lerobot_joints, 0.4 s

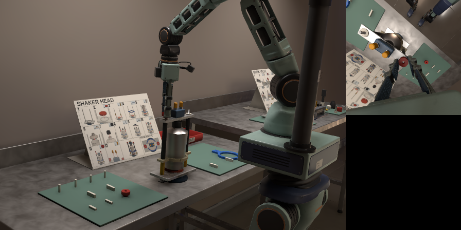R joints -38 25 -38 108 18 53 121, 479 58 280, 0 -1 -100, -78 63 0, 31. Torso joints 443. Base. Camera -506 1276 619, 60 -77 -22, -78 -63 7
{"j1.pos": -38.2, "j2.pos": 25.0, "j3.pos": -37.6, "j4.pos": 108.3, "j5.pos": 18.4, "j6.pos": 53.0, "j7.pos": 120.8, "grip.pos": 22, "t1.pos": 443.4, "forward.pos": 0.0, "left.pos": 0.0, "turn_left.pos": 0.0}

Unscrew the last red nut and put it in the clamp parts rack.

{"j1.pos": -28.1, "j2.pos": 22.4, "j3.pos": -25.0, "j4.pos": 108.2, "j5.pos": 11.7, "j6.pos": 52.0, "j7.pos": 70.8, "grip.pos": 19, "t1.pos": 443.3, "forward.pos": 0.0, "left.pos": -0.1, "turn_left.pos": 0.0}
